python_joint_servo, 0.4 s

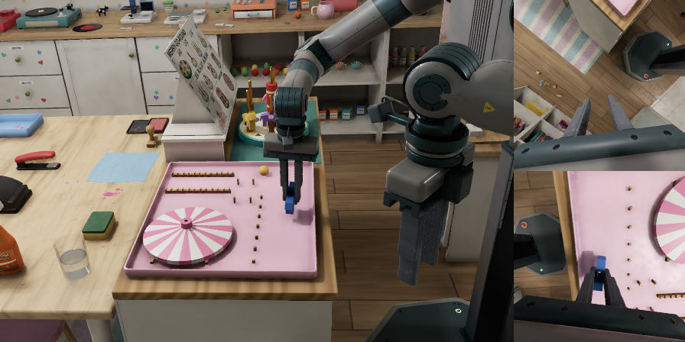R joints 45 33 -74 113 -128 94 5, 472 -132 824, 0 0 -100, 93 -37 0, 20. L joints 36 87 -31 129 91 -95 170, 397 473 1094, 0 0 -100, -78 -63 0, 42. Torso joints 824. Base. Camera 647 1000 1570, -7 -86 -50, -99 11 -5
right.servo_j([0.788, 0.579, -1.287, 1.967, -2.236, 1.638, 0.080])
right.gripper.move(0.020)
left.servo_j([0.628, 1.512, -0.543, 2.249, 1.584, -1.665, 2.961])
left.gripper.move(0.042)
torso.move(0.824)
base.move(0.000, 0.000, 0.000)

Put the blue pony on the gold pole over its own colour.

right.servo_j([0.847, 0.692, -1.136, 2.122, -2.070, 1.777, 0.335])
right.gripper.move(0.000)
left.servo_j([0.629, 1.511, -0.542, 2.251, 1.585, -1.667, 2.963])
